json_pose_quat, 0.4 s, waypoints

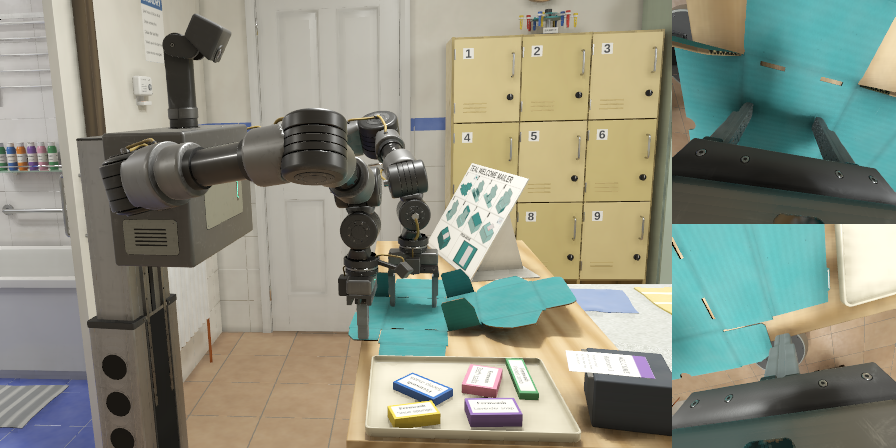R 461 -146 28, 0 0 -100, 4 -100 0, 0. L 541 89 15, 0 0 -100, 100 4 0, 84. Base. Camera 644 -1244 472, -20 96 -20, 98 20 -3
{"right": {"position": [0.461, -0.146, 0.028], "rotation": [0.001, 1.000, 0.019, 0.002], "gripper": 0.000}, "left": {"position": [0.541, 0.089, 0.015], "rotation": [0.001, -0.692, -0.721, -0.001], "gripper": 0.084}, "base": [0.000, 0.000, 0.000]}

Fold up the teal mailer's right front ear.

{"right": {"position": [0.462, -0.139, 0.010], "rotation": [0.001, 1.000, 0.018, 0.002]}, "left": {"position": [0.544, 0.090, 0.006], "rotation": [0.000, -0.687, -0.727, -0.001]}}
